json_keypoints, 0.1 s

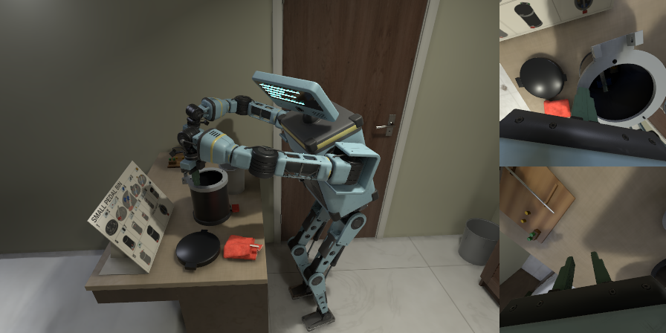R 585 -410 1077, 19 -10 -98, -65 73 -20, 32. L 607 21 1113, 0 0 -100, -68 -73 0, 0. Base. Camera 646 1088 1773, -22 -84 -50, -96 27 -5
{"right": {"points": [562.0, -397.9, 1194.6, 601.5, -428.5, 1082.5, 567.9, -390.8, 1072.2]}, "left": {"points": [606.3, 20.7, 1233.4, 599.7, 13.3, 1113.4, 613.3, 27.9, 1113.4]}, "base": [0.0, 0.0, 0.000]}

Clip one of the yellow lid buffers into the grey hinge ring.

{"right": {"points": [573.9, -454.9, 1177.0, 610.9, -493.5, 1066.5, 591.9, -446.8, 1055.9]}, "left": {"points": [606.7, 20.7, 1232.8, 599.6, 13.0, 1112.9, 613.8, 28.2, 1112.8]}, "base": [0.1, 0.0, 0.000]}
